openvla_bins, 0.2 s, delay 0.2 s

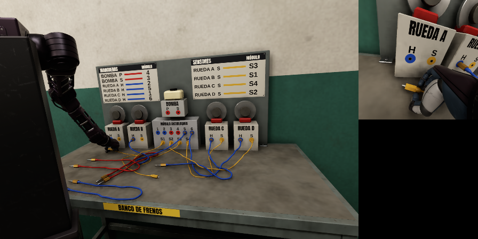R -403 187 1210, -22 79 57, 68 -30 67, 10, tips 14 23 91, 14 56 91, 6 37 63, -9 34 56, -18 32 50. Base. Camera 423, -7 -97 -22

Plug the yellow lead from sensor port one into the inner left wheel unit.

128 130 128 128 128 128 33 128 128 128 128 128 128 128 128 128 128 128 128 128 128 128 128 128 128
